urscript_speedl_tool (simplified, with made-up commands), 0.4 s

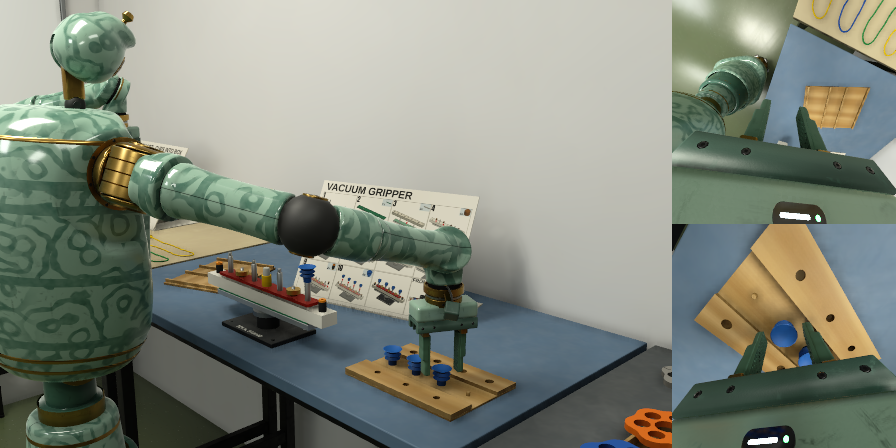R 183 546 1222, 0 100 0, -97 0 -25, 51. L -532 297 1783, 0 100 -1, 64 1 77, 37. Base. Camera 586, 0 23 97, 100 1 0

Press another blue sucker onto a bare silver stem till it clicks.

right: speedl(in_tool([-0.002, -0.001, 0.031, 0.00, 0.00, 0.00]), a=5)
right: rq_move(137)
left: speedl(in_tool([0.000, 0.000, 0.000, 0.00, 0.00, 0.00]), a=5)
left: rq_move(169)
set_base([0.000, 0.000, 0.000])
